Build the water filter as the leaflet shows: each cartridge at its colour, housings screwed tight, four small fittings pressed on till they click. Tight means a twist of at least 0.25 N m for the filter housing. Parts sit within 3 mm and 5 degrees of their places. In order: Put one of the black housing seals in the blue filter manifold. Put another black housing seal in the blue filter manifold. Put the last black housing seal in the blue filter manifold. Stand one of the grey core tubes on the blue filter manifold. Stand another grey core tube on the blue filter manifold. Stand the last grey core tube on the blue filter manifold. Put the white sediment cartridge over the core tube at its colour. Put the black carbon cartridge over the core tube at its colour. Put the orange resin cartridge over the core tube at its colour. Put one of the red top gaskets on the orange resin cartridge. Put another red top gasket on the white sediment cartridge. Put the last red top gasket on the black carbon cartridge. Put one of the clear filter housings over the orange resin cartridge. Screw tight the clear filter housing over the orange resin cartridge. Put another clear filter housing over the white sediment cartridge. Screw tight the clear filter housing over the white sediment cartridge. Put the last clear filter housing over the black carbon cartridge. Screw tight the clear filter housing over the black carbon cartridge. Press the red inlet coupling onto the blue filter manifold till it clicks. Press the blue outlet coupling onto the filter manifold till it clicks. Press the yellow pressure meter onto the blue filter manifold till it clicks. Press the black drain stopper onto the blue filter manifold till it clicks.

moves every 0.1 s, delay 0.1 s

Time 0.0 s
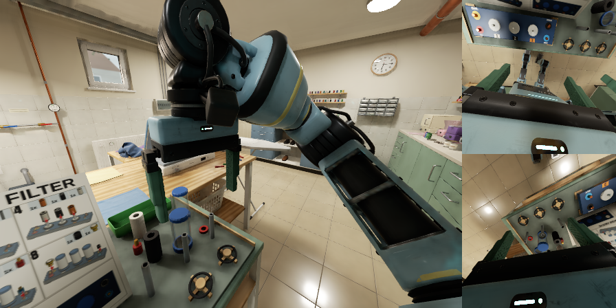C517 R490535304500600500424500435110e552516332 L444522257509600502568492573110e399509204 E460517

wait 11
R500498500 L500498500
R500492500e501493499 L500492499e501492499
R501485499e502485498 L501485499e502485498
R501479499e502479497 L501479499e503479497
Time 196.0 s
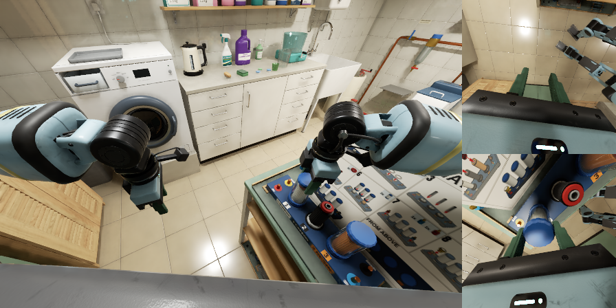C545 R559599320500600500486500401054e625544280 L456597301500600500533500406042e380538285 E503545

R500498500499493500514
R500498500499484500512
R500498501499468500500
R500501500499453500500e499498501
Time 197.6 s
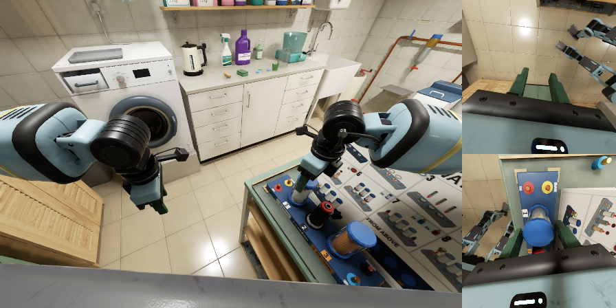C545 R558598320501600500572500570066e624544280 L456597301500600500533500406042e380538285 E503545

R500500499500445500500
R500500500500447500500e500498500
R500500500499456500500
R500500500499469500480
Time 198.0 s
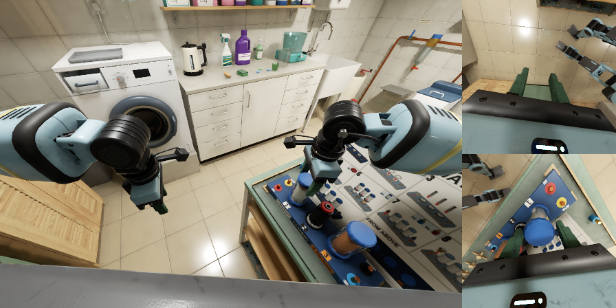C545 R558598320501600500499500600066e624544280 L456597301500600500533500406042e380538285 E503545

R500501500500490500500
R501501500500509500500
R501500499500527500500
R500500500500539500500
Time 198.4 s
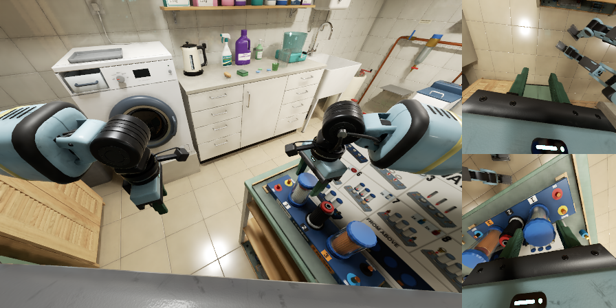C545 R558599320501600500480500598066e624545280 L456597301500600500533500406042e380538285 E503545

R500500500501544500500e499498500
R500500500500545500500
R500500500500545500500
R500500500500544500500
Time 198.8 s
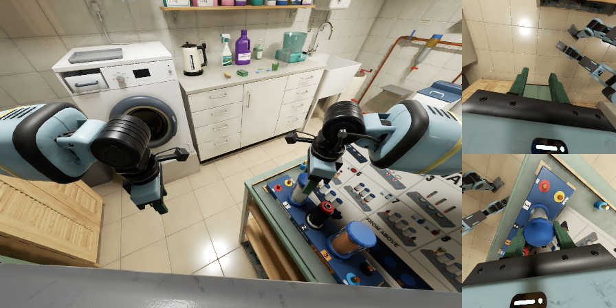C545 R559599320501600500540500592055e624545280 L456597302500600500533500406042e380538285 E503545

R500500500500544500500e500498500
R500500500500543500500
R500500500500534500500
R500500500500524500500
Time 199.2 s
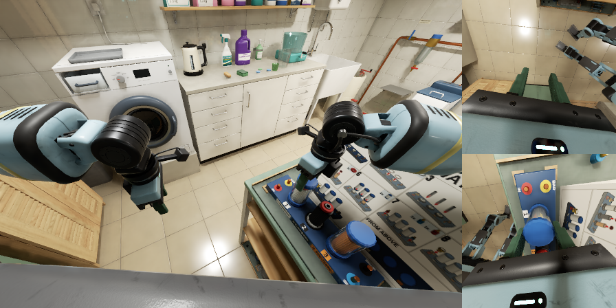C545 R558599320500600499587500549055e624544280 L456597302500600500533500406042e380538286 E503545

R500500500500517500500
R500500500500512500500
R500500500500510500500
R500500500500510500500
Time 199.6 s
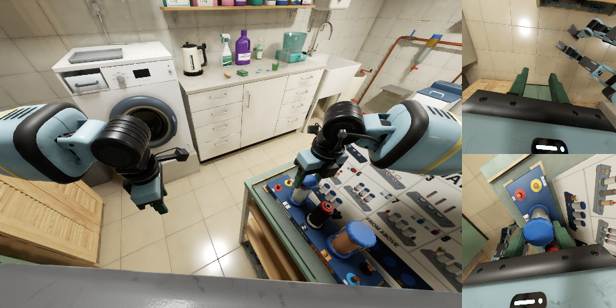C545 R558599320500600499597500522055e624545280 L456597302500600500533500406042e380538286 E503545

R500500500500511500500
R500500500500511500500
R500499500500510499500
R500499500500510499500
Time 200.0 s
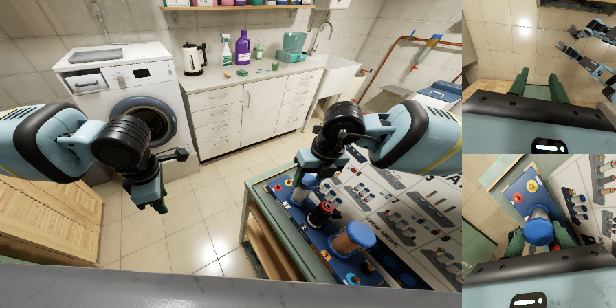C545 R558599320500600499600500507055e624545280 L456597302500600500533500406042e380538286 E503545

R500499500500511499500
R500500500500511499500
R501499500500510499500
R500499500500510499500e500496500
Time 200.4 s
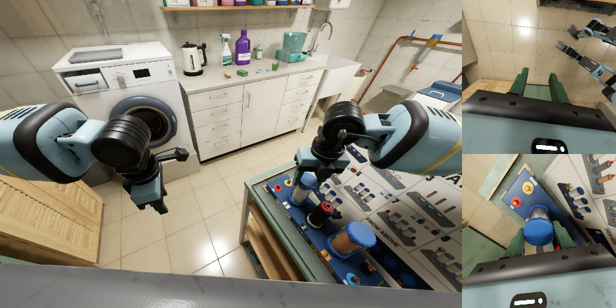C545 R558599320500600499600500491055e624545280 L456597302500600500533500406042e380538285 E503545

R500499500500511499500
R500500500500511499500
R500500500500510499500
R500500500500510499500
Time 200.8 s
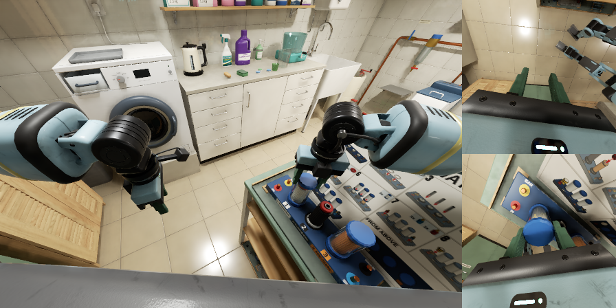C545 R558599320500600499597500475055e624545280 L456597302500600500533500406042e380538286 E503545

R500500500500511499500
R500499500500511499500
R500499500500509500500
R500499500500507500500
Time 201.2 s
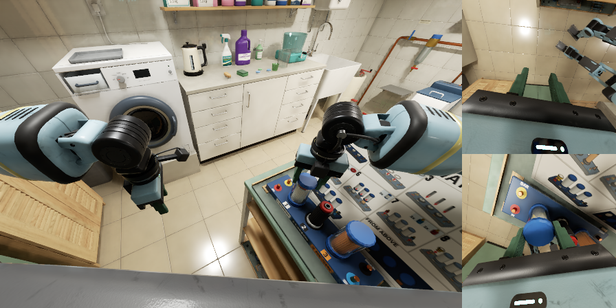C545 R558599320500600499593500462055e624545280 L456597302500600500533500406042e380538286 E503545

R500499500500505500500
R500499500500505500500
R500500500500500500500
R500500500500498500500
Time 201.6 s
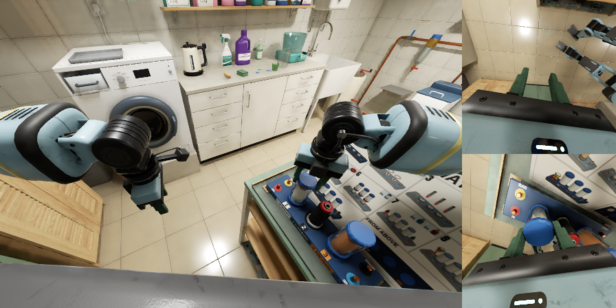C545 R558599320500600499590500457055e624545280 L456597302500600500533500406042e380538286 E503545

hold
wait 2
R500500500500498500514
R500500500500498500512
hold
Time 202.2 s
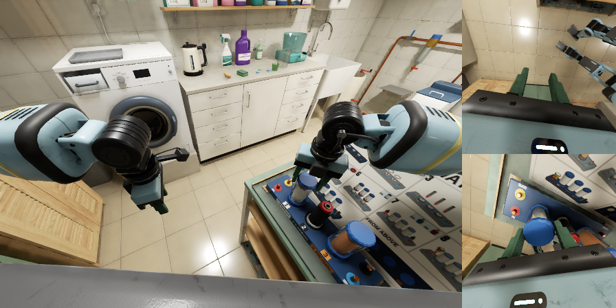C545 R558599320500600499591500458066e624545280 L456597302500600500533500406042e380538286 E503545

hold
R500496500
R500485500
R503475497500499500500
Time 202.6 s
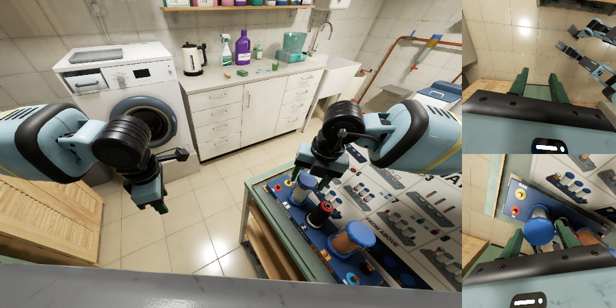C545 R558598320500600499591500458066e624545280 L456597302500600500533500406042e380538286 E503545

R510472489500495500500
R519475480500491500507
R529481471500489500500
R535487465500487500500
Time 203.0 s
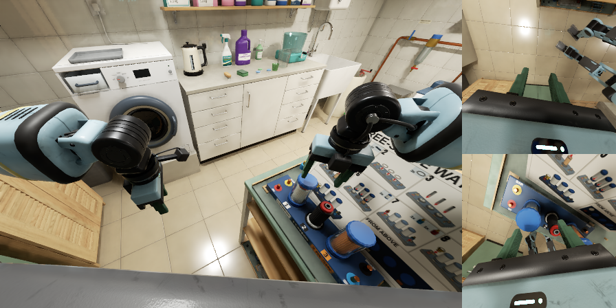C545 R564587314500600500594500467073e628541276 L456597302500600500533500406042e380538286 E503545

R538490461500486500500
R539491459499486500500
R539492460499486500500
R539492462499486500500
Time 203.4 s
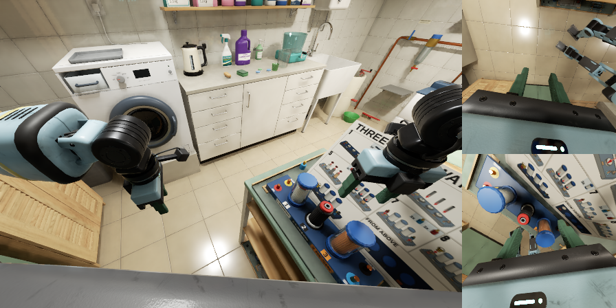C545 R581582298500600500599500487073e641540256 L456597302500600500533500406042e380538286 E503545

R540492462499486499500
R539492462500486499500
R537491461500486500500
R536491460499486500500
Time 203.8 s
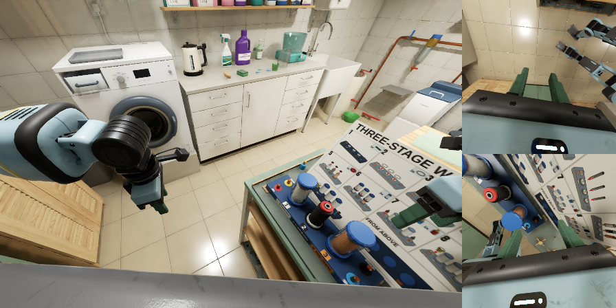C545 R598579281500600500600500508073e648542229 L456597302500600500533500406042e380538286 E503545

R537492460499486500500e495512438
R538494460500486500500e488513440
R538496461500486500500e483505439
R538496462499487500500e479493440
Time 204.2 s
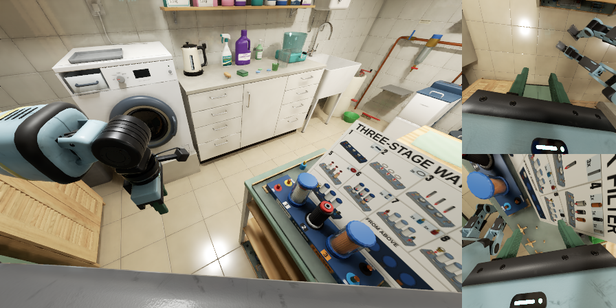C545 R614576264500600501596500528073e646546202 L456597302500600500533500406042e380538285 E503545

R539494462499487499500e474485443
R540493462500486499500e470481448
R539494461500485500500e466476452
R539494460500486500500e466478459
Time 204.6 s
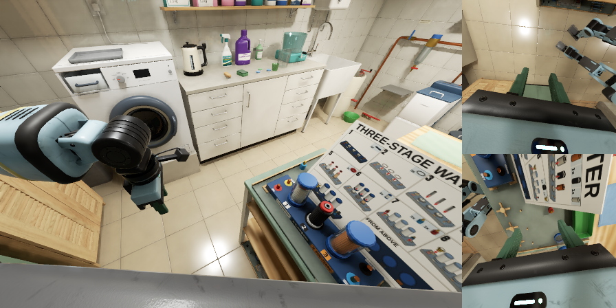C545 R631573248500600500588500547073e635541177 L456597302500600500533500406042e380538286 E503545

R540493459500486499500
R541491460500486499500
R540492461500486499500
R538496461499485500500
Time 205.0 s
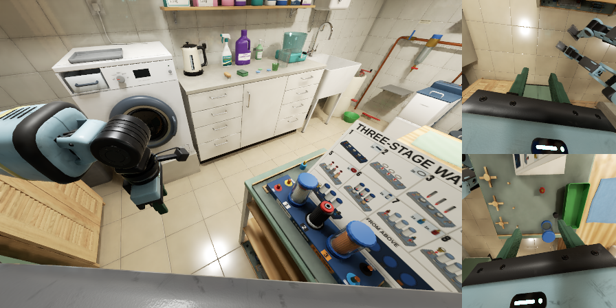C545 R648570231500600500577500564073e623536162 L456597302500600500533500406042e380538285 E503545

R537504461499485500500
R534515464499486499500e492513491
R528530471500486499500e493518493
R521542480500486500500e494519494
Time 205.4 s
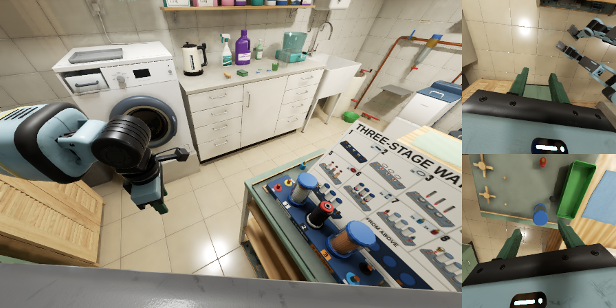C545 R663574215500600500562500579073e618540157 L456597302500600500533500406042e380538286 E503545

R512551489499486500500e494520496
R505550496500487499500e495519497
R501539500500491499500e496515498
R500524502500495500500
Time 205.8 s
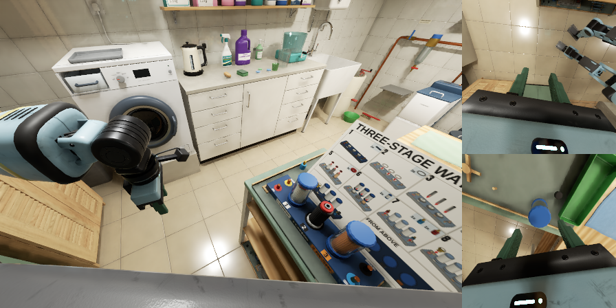C545 R668594210500600500546500589073e616548155 L456597302500600500533500406042e380538286 E503545

R499512503
R499504502
R499501501
hold
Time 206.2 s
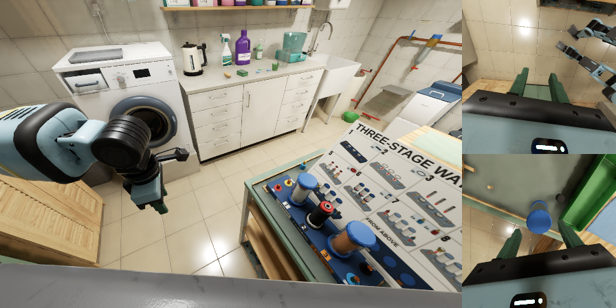C545 R668598211500600500543500590073e615550155 L456597302500600500533500406042e380538285 E503545

hold
R499512500
R498522501
R498523501500500499500e497511499
R499517501500500499473
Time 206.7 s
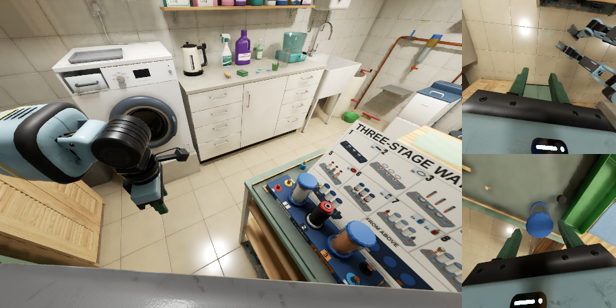C545 R667603211500600500543500590073e615551155 L456597302500600500533500406042e380538286 E503545

R500510501
hold
R500501500
hold
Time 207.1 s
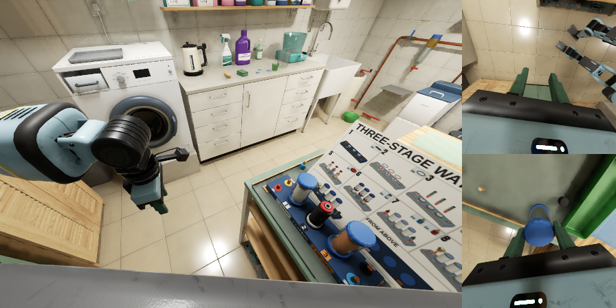C545 R667608211501600500543500590055e615554155 L456597302500600500533500406042e380538286 E503545

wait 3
R500489500500498500500
R500475500500494500500
R499460500500489500500e501487499
R497450499500486500500e502485500
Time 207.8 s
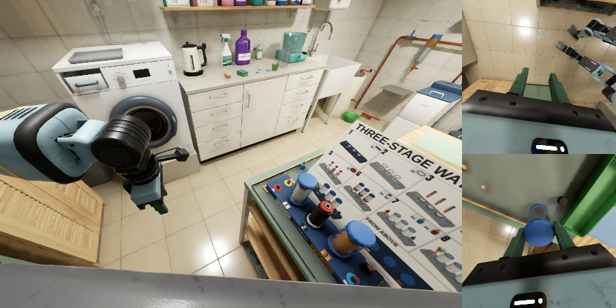C545 R667603211501600500540500592055e615551155 L456597302500600500533500406042e380538286 E503545

R496446501500484500500e503482501
R494447504500483500500e506480504
R488451511500483501500e506479505
R481456518500483501500e504471505
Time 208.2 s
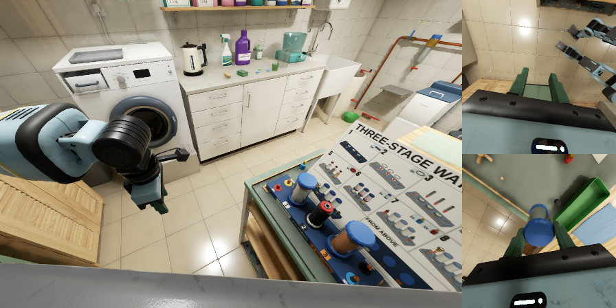C545 R665581212501600500518499598055e616544155 L456597302500600500533500406042e380538286 E503545

R472467527499483500500e505474506
R465478533500484500500
R461488537500484500500
R460495538500484501500
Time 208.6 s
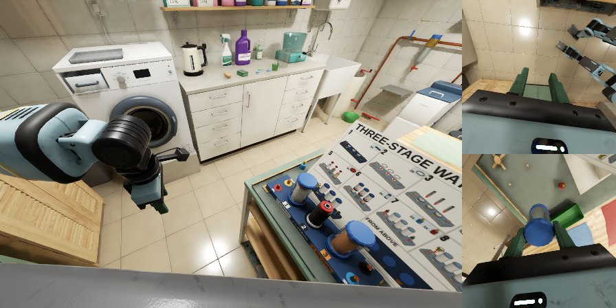C545 R652566224501600500490500599055e620534159 L456597302500600500533500406042e381538286 E503545

R460498538500483501500
R460498537501483501500e518491520
R461498538501483500500e518484524
R461498540500484500500e527493534
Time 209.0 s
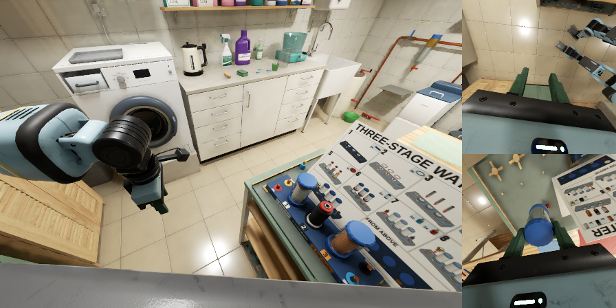C545 R637564238501600500468500595055e626532165 L456597302500600500533500406042e380538286 E503545

R460499539500484501500e532502543
R460498538501484501500e531504548
R459497536501483501500
R459497535500483501500
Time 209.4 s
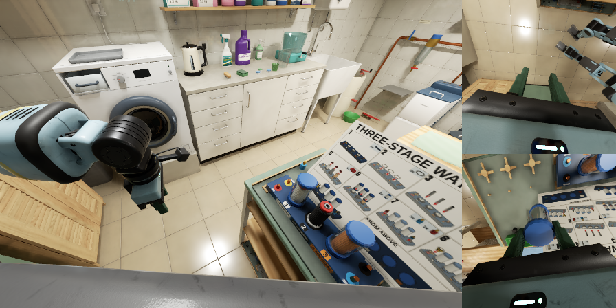C545 R617563256501600500443500582055e640531189 L456597302500600500533500406042e380538286 E503545

R461497534500484500500
R465497534500486500500
R471498530500488501500
R477499524500490501500
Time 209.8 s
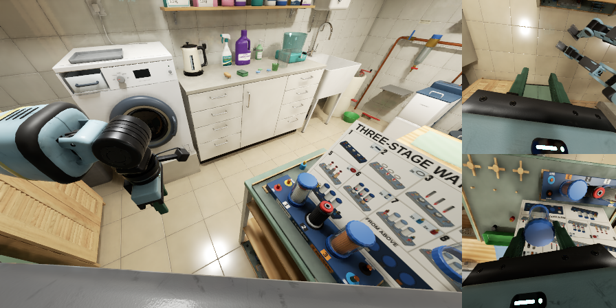C545 R603562269501600500427501569055e648536214 L456597302500600500533500406042e380538286 E503545

R480499519500491500500e498512546 Le499500500
R480498518501491500500e496503538
R475498525501489500500e491498546
R468499534500486500500e486497556
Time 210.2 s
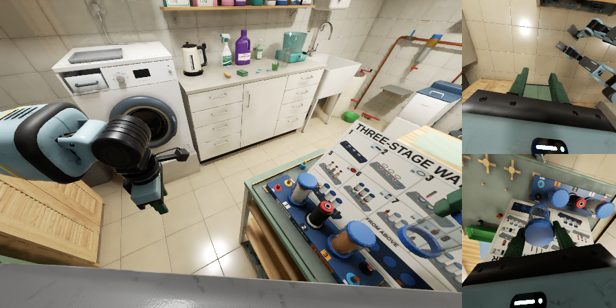C545 R594561278500600500418500558055e647542235 L456597302500600500533500406042e380538286 E503545

R463500538500484500500e480495559
R461500537500483500500e478491553
R463507533500483500500e479487541
R466518529501484501500e482487529
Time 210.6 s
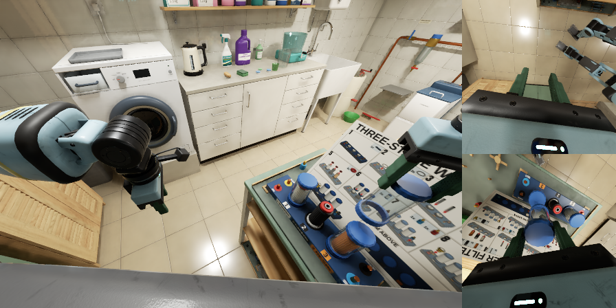C545 R578561292501600500407501538055e639540259 L456597302500600500533500406042e380538285 E503545

R477524520501488501500e488493517
R489526510501492501500
R497519503501496501500
R500509500500498500500
